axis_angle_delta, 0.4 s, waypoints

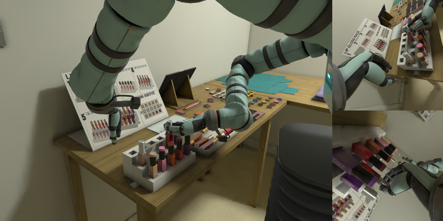R 491 8 136, 94 -28 -18, 29 96 0, 12, tips 14 27 104, 18 52 105, 4 52 105. L 567 194 173, 0 0 -100, -46 89 0, 21, tips 13 -22 104, 18 -56 105, 4 -56 105. Base. Camera 224 652 466, 37 -85 -37, -92 -40 0

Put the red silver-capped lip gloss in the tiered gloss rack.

right position: -0.1 0.0 -1.2; rotation: 0.30 0.95 0.00 0.7; gripper: 0.0; thumb: 0.1 1.6 -0.5; index: -0.1 -1.0 -0.4; middle: 0.0 -0.6 -0.2
left position: 0.0 0.0 0.0; gripper: 2.2; thumb: 0.0 0.0 0.0; index: 0.0 0.0 0.0; middle: 0.0 0.0 0.0
